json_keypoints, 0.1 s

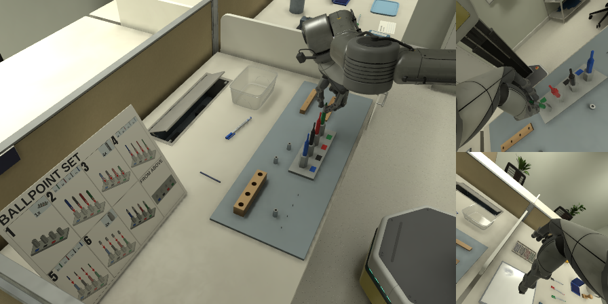R 605 -319 417, 0 0 -100, 100 0 0, 104, tips 9 -10 133, 25 112 135, 7 113 135, -11 113 131. L 571 115 135, 15 -1 -99, 98 -11 15, 9, tips 16 -38 134, 26 -62 135, 7 -64 135, -11 -46 60. Base. Camera 394 1125 865, 33 -65 -69, -89 -46 1
{"right": {"points": [604.8, -319.6, 536.9, 542.7, -319.4, 417.0, 666.4, -319.3, 416.7], "thumb": [8.8, -9.9, 133.1], "index": [24.9, 112.2, 134.9], "middle": [6.5, 112.7, 135.3], "ring": [-11.4, 113.1, 131.3]}, "left": {"points": [552.9, 116.3, 254.0, 585.6, 113.4, 137.7, 557.0, 116.6, 133.2], "thumb": [16.4, -37.7, 134.1], "index": [25.6, -62.1, 135.4], "middle": [6.8, -64.0, 134.7], "ring": [-10.9, -46.2, 60.2]}, "base": [0.0, 0.0, 0.000]}

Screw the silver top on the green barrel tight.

{"right": {"points": [604.8, -319.4, 536.9, 542.6, -319.4, 417.0, 666.3, -319.3, 416.7]}, "left": {"points": [553.2, 108.6, 253.8, 588.4, 124.0, 138.5, 552.8, 108.4, 132.2], "thumb": [15.5, -33.1, 134.1], "index": [25.6, -68.8, 135.5], "middle": [6.8, -69.5, 134.7], "ring": [-10.9, -44.7, 64.6]}}
